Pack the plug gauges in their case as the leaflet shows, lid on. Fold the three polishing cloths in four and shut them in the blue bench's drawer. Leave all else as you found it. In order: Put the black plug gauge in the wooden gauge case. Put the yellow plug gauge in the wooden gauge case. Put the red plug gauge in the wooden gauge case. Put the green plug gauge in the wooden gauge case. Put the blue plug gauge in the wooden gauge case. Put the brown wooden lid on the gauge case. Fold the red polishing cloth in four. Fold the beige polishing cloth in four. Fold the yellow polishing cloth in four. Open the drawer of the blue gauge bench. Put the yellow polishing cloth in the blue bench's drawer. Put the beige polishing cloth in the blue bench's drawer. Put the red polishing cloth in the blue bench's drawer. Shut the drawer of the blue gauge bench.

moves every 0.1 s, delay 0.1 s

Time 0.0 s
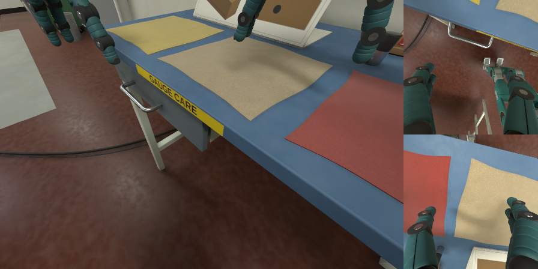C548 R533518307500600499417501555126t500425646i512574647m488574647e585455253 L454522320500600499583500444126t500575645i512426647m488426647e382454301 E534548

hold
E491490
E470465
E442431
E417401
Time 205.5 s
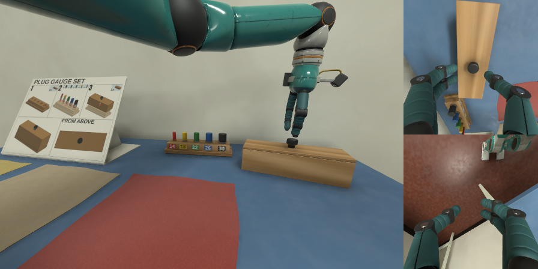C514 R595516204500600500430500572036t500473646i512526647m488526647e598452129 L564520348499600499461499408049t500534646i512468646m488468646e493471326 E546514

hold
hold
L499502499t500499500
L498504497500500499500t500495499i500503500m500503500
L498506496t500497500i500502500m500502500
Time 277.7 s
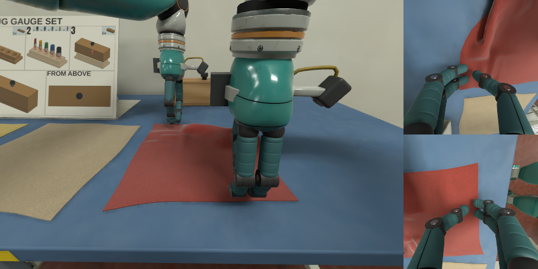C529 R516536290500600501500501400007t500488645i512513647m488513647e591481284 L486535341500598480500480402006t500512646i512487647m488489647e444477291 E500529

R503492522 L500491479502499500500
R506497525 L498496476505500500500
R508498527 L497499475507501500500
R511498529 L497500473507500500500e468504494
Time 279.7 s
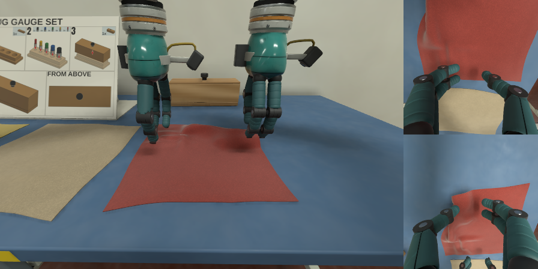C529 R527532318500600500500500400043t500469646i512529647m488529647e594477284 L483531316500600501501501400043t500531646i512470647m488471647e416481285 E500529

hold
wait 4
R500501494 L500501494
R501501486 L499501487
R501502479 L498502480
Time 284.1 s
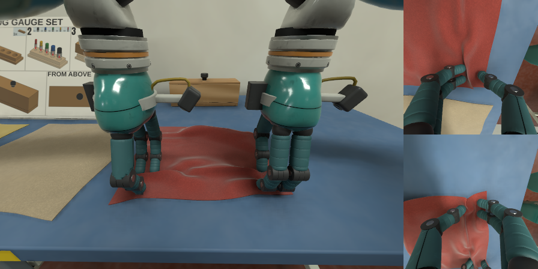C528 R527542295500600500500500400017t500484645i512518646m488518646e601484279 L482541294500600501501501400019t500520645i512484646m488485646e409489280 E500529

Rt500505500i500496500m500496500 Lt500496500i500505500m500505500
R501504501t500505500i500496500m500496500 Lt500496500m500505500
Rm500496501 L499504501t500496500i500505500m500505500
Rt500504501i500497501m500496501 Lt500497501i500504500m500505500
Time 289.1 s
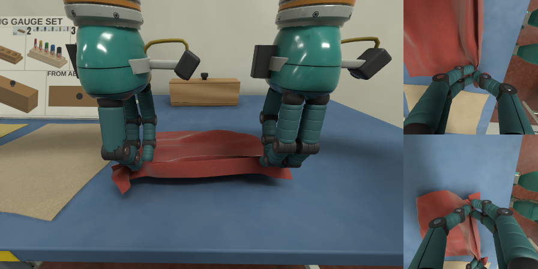C529 R527531294500600501500501400000t500492646i512509647m488507647e601478280 L482530294500600501501501400000t500511644i512498646m488499646e409481282 E500529

R500497499 L499497499
hold
hold
hold
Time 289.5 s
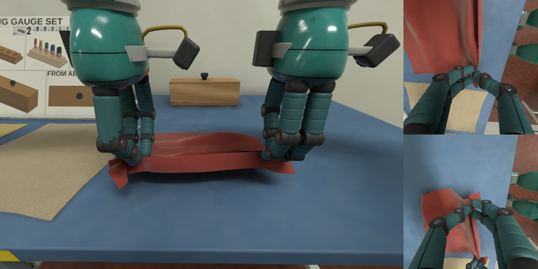C529 R527530294500600500500500400000t500492646i512509647m488507647e601478280 L482529293500600501501501400000t500511644i512498646m488499646e408479282 E500529

R500496500 L500496500
R500490500 L501490500
R500483499 L501483500
R500478498 L500479500e501480503
R500474497 L500475499e500471503
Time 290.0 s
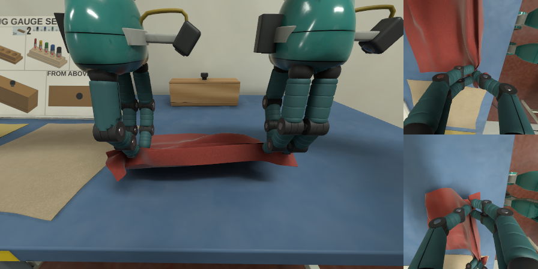C529 R527524294500600501500501400000t500492646i512509647m488507647e601474281 L482523293500600501500501400000t500511644i512498646m488499646e409474283 E500529

R499473496 L500473498e501474502
R500472496e499479501 L501472498e502477501
R500472496e500471500 L500472497e501471500
R499471495e500472499 L500471496e501472499
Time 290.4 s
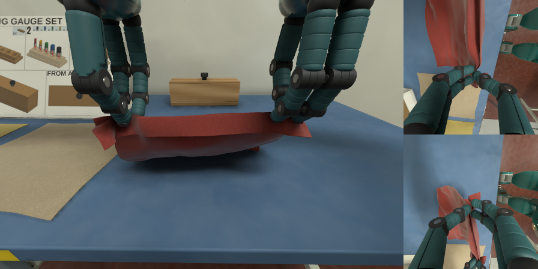C529 R527512292500600501500501400000t500492646i512509647m488507647e600464282 L483511292500600501500501400000t500511644i512498646m488499646e409462284 E500529

R499472493e499479499 L500472495e502480499
R500472492e499479498 L500472494e502479498
R500473491e501473496 L500473493e500472496
R500474490e501474496 L500475492e500474495
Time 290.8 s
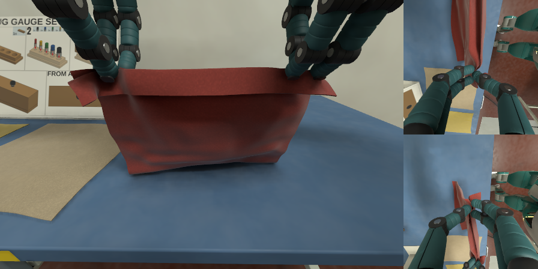C529 R527500289500600501500501400000t500492646i512509647m488507647e600454281 L483499290500600501500501400000t500511644i512498646m488499646e409452282 E500529

R500478491e500483497 L500478492
R500484493e499490498 L499483494
R500488495 L500487496
R500493497 L500494498
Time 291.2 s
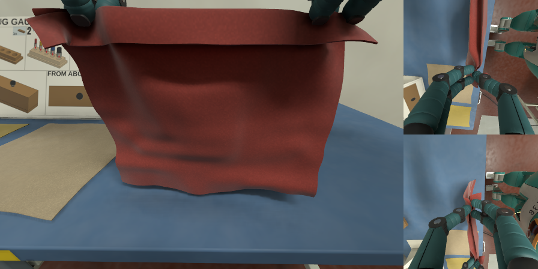C529 R527491285500600501500501400000t500492646i512509647m488507647e600448280 L482490287500600501500501400000t500511644i512498646m488499646e409446281 E500529

hold
hold
hold
hold
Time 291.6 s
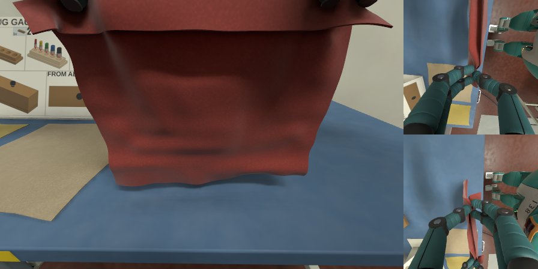C529 R527490285500600500500500400000t500492646i512509647m488507647e600448279 L482489286500600501500501400000t500511644i512498646m488499646e409446281 E500529

hold
L500500500
hold
hold
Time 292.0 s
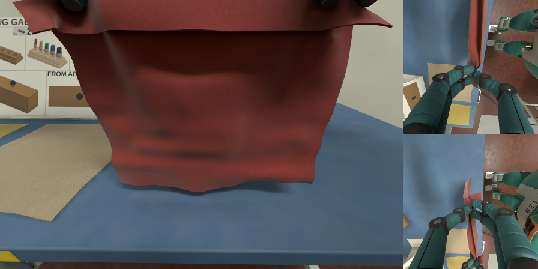C529 R527490285500600500500500400000t500492646i512509647m488507647e600448279 L482489286500600501500501400000t500511644i512498646m488499646e409446281 E500529

hold
hold
hold
hold
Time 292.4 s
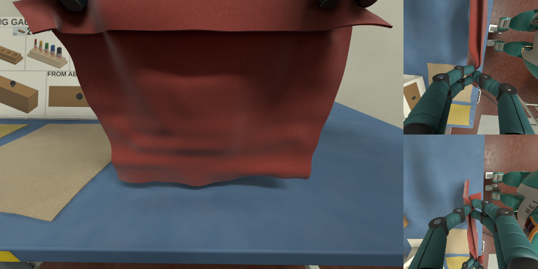C529 R527490285500600500500500400000t500492646i512509647m488507647e600448279 L482489286500600501500501400000t500511644i512498646m488499646e409446281 E500529

hold
hold
hold
hold
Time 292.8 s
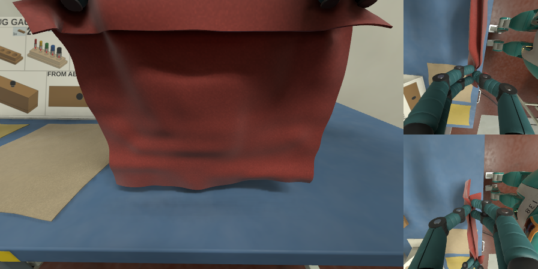C529 R527490285500600500500500400000t500492646i512509647m488507647e600448279 L482489286500600501500501400000t500511644i512498646m488499646e409446281 E500529

B496500500
B485500500
B469500501
B457500501
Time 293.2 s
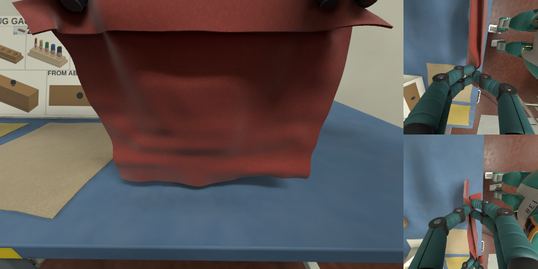C529 R527490285500600500500500400000t500492646i512509647m488507647e600448276 L482489286500600500500500400000t500511644i512498646m488499646e409446277 E500529

B452500501
B457500501
B470500501
B487500500
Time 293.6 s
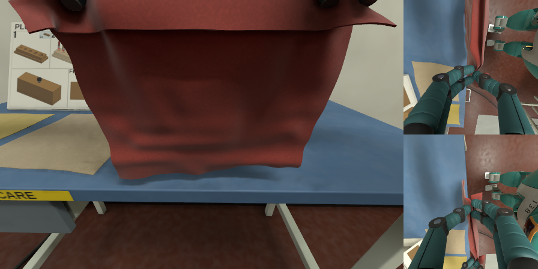C528 R527490285500600501500501400000t500492646i512509647m488507647e600448280 L482489286500600501500501400000t500511644i512498646m488499646e409446281 E500529

hold
hold
hold
hold
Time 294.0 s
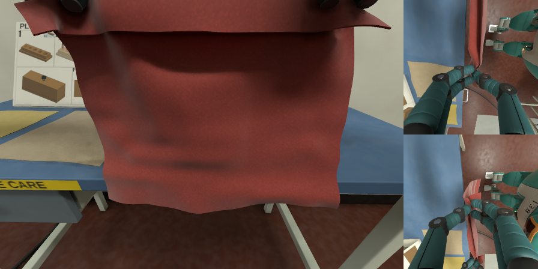C529 R527490285500600500500500400000t500492646i512509647m488507647e600448279 L482489286500600501500501400000t500511644i512498646m488499646e409446281 E500529

hold
hold
hold
hold
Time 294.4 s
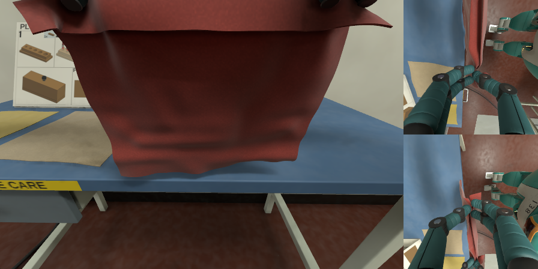C529 R527490285500600500500500400000t500492646i512509647m488507647e600448279 L482489286500600501500501400000t500511644i512498646m488499646e409446281 E500529

hold
hold
hold
hold
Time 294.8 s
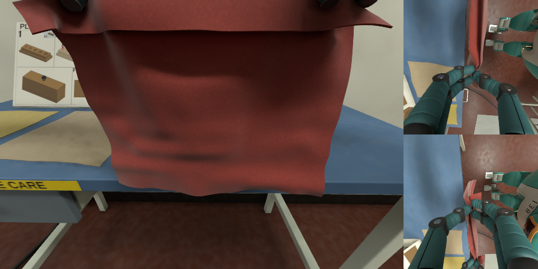C529 R527490285500600500500500400000t500492646i512509647m488507647e600448280 L482489286500600501500501400000t500511644i512498646m488499646e409446281 E500529

hold
hold
hold
hold
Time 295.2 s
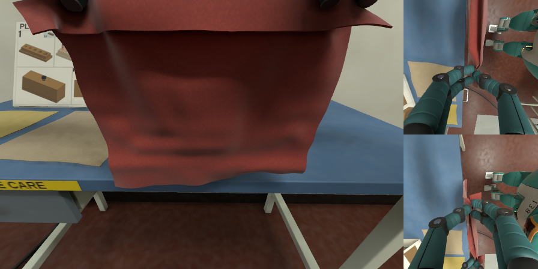C529 R527490285500600500500500400000t500492646i512509647m488507647e600448280 L482489286500600501500501400000t500511644i512498646m488499646e409446281 E500529

hold
hold
hold
hold
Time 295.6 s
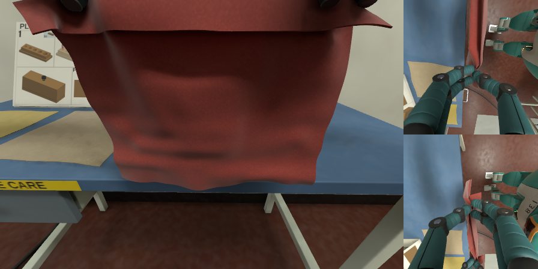C529 R527490285500600500500500400000t500492646i512509647m488507647e600448279 L482489286500600501500501400000t500511644i512498646m488499646e409446281 E500529

hold
hold
hold
hold
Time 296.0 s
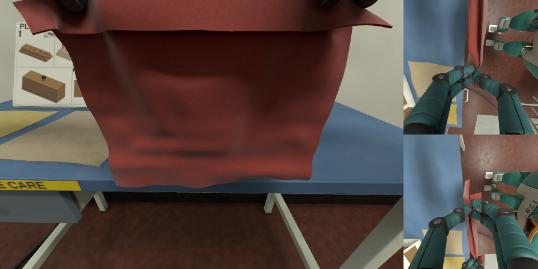C529 R527490285500600500500500400000t500492646i512509647m488507647e600448279 L482489286500600501500501400000t500511644i512498646m488499646e409446281 E500529

hold
hold
hold
hold
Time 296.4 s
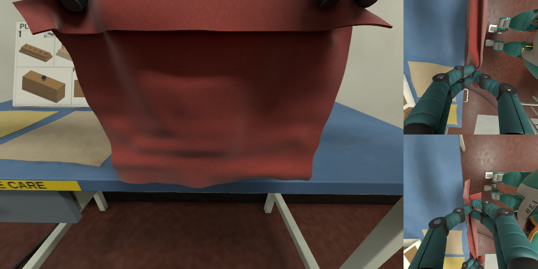C529 R527490285500600500500500400000t500492646i512509647m488507647e600448279 L482489286500600501500501400000t500511644i512498646m488499646e409446281 E500529

hold
hold
hold
hold
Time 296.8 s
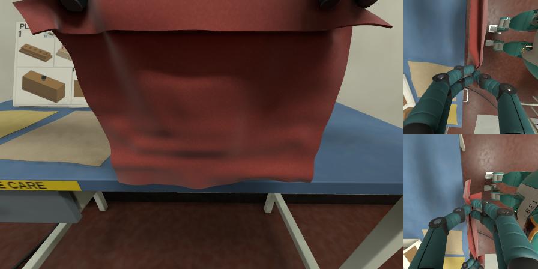C529 R527490285500600500500500400000t500492646i512509647m488507647e600448279 L482489286500600501500501400000t500511644i512498646m488499646e409446281 E500529

hold
hold
hold
hold
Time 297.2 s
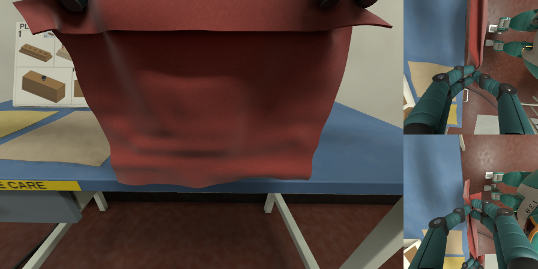C529 R527490285500600500500500400000t500492646i512509647m488507647e600448279 L482489286500600501500501400000t500511644i512498646m488499646e409446281 E500529

hold
hold
hold
hold
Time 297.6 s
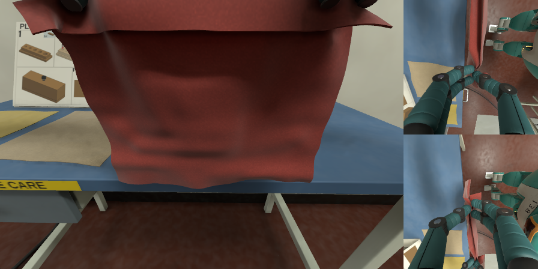C529 R527490285500600500500500400000t500492646i512509647m488507647e600448279 L482489286500600501500501400000t500511644i512498646m488499646e409446281 E500529

hold
hold
hold
hold
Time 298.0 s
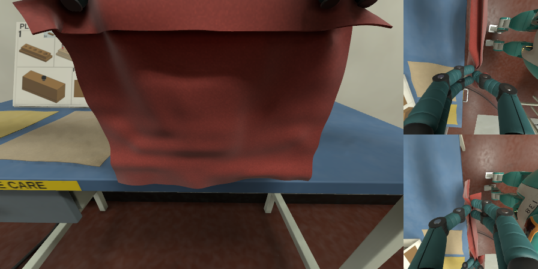C529 R527490285500600500500500400000t500492646i512509647m488507647e600448279 L482489286500600501500501400000t500511644i512498646m488499646e409446281 E500529

hold
hold
hold
hold
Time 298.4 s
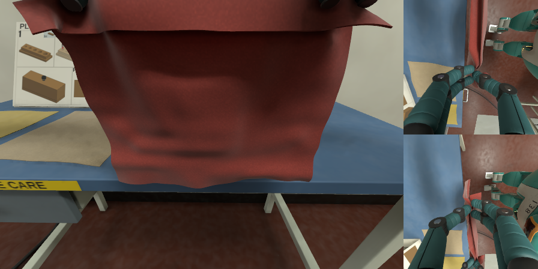C529 R527490285500600500500500400000t500492646i512509647m488507647e600448279 L482489286500600501500501400000t500511644i512498646m488499646e409446281 E500529

hold
R500506500 L500506500
R500512500 L500512500
R500518500 L500518500
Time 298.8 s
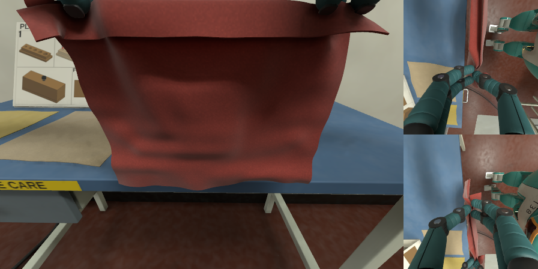C529 R527493285500600500499500400000t500492646i512509647m488507647e600449280 L483492286500600501500501400000t500511644i512498646m488499646e409447281 E500529

R501521501 L500521500
R501522501 L500522500
R501521503 L500520503
R501518510 L500517511
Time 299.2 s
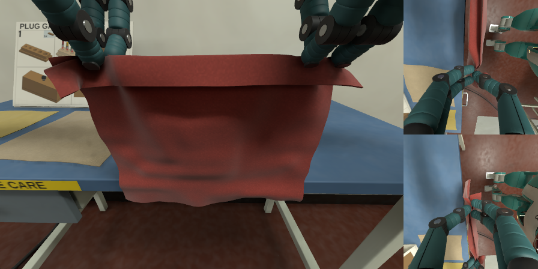C529 R527502286500600500500500400000t500492646i512509647m488507647e601455280 L483501287500600501500501400000t500511644i512498646m488499646e408452282 E500529

R500515519 L500515519
R500513526 L500513526
R500512529 L500512529
R501512528 L499512527
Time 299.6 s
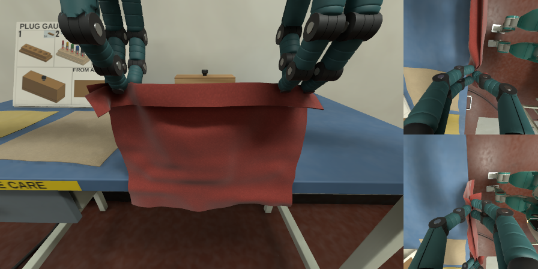C529 R527508296500600500500500400000t500492646i512509647m488507647e600459281 L483507297500600501500501400000t500511644i512498646m488499646e409457283 E500529

R501512527 L499512526
R500511525 L500512525
R500511525 L500511524
R501511525e494503503 L500511524
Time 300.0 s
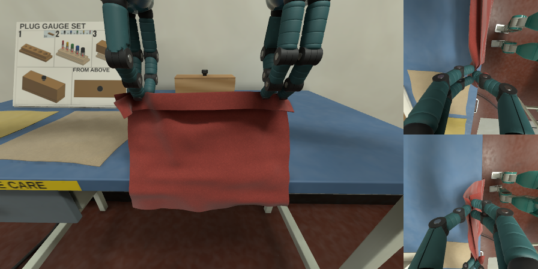C529 R527513307500600500500500400000t500492646i512509647m488507647e598463283 L483512308500600501500501400000t500511644i512498646m488499646e412460285 E500529

R501510525e494502503 L500511525500501500500
R500509526 L500510525
R500511526 L500510525
R500510526 L500510525
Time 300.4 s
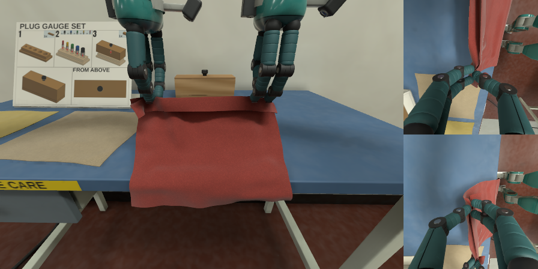C529 R527518318500600500500500400000t500492646i512509647m488507647e594465285 L483516319500600500499500400000t500511644i512498646m488499646e415463286 E500529

R500509526 L499509525
R501508526 L500508525
R501509525 L500508526
R501509526 L500508526
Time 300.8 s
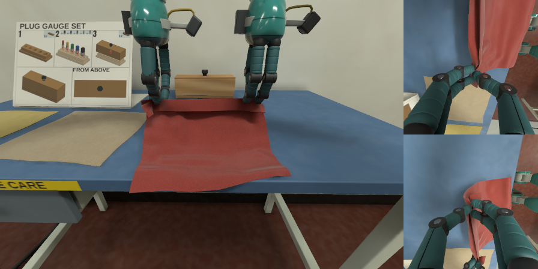C529 R527522329500600500500500400000t500492646i512509647m488507647e589467287 L483520331501600501500501400000t500511644i512498646m488499646e421465288 E500529

R500508526 L500508525e516500504
R500506524 L500507524500500501500e517499504
R500505521 L500505521
R501506517 L500505516
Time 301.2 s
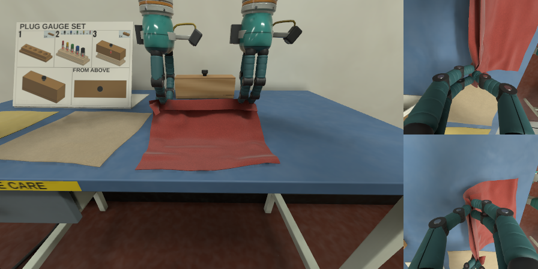C529 R527525340500600499500499400000t500492646i512509647m488507647e582468289 L483524341500600500500500400000t500511644i512498646m488499646e428466290 E500529

R500502513 L500502512
R500501506 L500501506
R500501501
L500500500
